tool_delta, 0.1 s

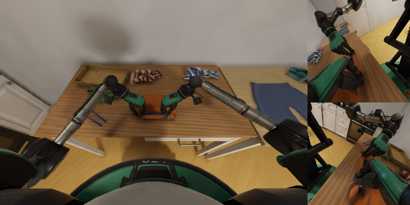R 74 495 271, -4 97 -25, -100 -4 1, 0, tips 14 42 126, 24 50 125, 4 51 127, -10 43 56, -22 42 51. L -79 493 270, 3 97 -25, -100 3 -1, 0, tips 15 -34 125, 23 -48 125, 8 -48 126, -10 -43 56, -22 -42 51. Base. Head 0 52. Camera 1376, 0 82 58, 100 0 0

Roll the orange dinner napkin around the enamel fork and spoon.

R487500498500506500500t503524491i496490495m501487493r500500500l500500500 L486500497500506500500t502478492i497509497m497510494r500500499l501500500 B500500500 E500500
